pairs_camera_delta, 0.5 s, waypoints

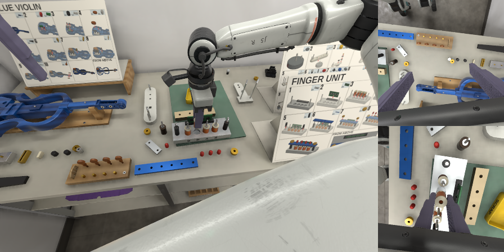R 30 -17 523, 0 60 80, -13 -79 60, 25. L -357 -83 267, 0 60 80, -93 30 -22, 128. Base. Head -22 53. Camera 509, 0 -60 -80

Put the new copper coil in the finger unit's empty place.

R: position x=+0 y=+18 z=+24 rotation rx=+0.2 ry=-0.2 rz=+0.1 grip=-6 | L: position x=+0 y=+0 z=+0 | base forward=+0 left=+0 turn_left=+0.0
